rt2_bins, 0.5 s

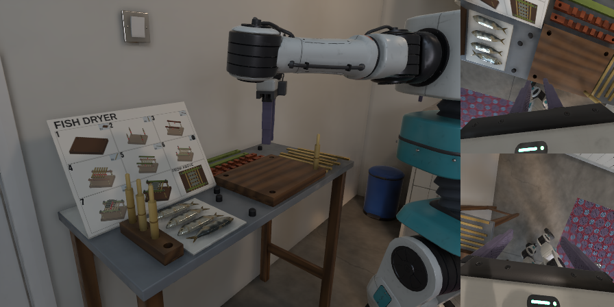R 340 -271 263, 0 0 -100, -77 -64 0, 128. L 289 408 189, 0 0 -100, 85 -53 0, 32. Base. Camera -481 731 412, 92 -25 -31, -27 -96 0

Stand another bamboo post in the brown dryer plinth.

0 128 128 128 128 128 128 0 86 212 126 128 129 99 190 128 128 128
